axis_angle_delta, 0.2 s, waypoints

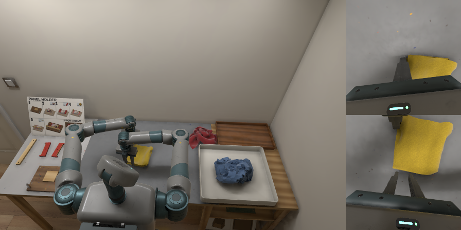R 489 86 38, 0 0 -100, -15 -99 0, 36. L 650 107 14, 0 8 -100, 4 -100 -8, 0. Base. Camera -354 -232 1349, 71 2 -70, 5 -100 2

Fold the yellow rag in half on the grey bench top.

right position: 0.0 0.0 0.0; rotation: 0.06 0.11 0.99 0.3
left position: 0.0 0.1 -0.2; rotation: 0.91 -0.21 0.37 0.2
base: 0.0 0.0 0.0
